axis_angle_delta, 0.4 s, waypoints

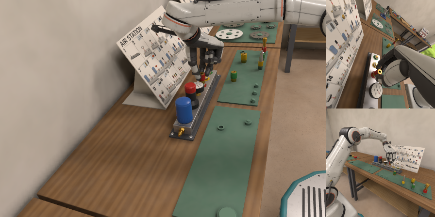R 666 -69 90, 1 0 -100, -29 -96 0, 18, tips 20 47 176, 34 86 178, 8 86 177, -14 61 80, -31 59 72. Base. Camera 396 801 598, 38 -72 -58, -92 -37 -13

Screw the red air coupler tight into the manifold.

position: -0.1 0.0 0.0; rotation: -0.02 0.03 1.00 12.1; gripper: 2.6; thumb: 0.1 -0.5 0.0; index: 0.0 0.5 0.0; middle: 0.0 0.5 0.0; ring: 0.0 0.0 0.0; little: 0.1 0.0 0.0
base: 0.0 0.0 0.0
